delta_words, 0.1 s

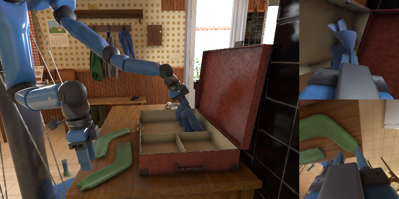R -201 315 462, 8 100 1, 6 0 -100, 40. L 191 258 829, 51 86 3, 86 -51 5, 8. Base. Camera 388, -1 24 97, 100 2 0

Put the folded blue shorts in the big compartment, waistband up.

R right 0 L left 19 down 6 near 1 tipright 1 close 2 B500500500
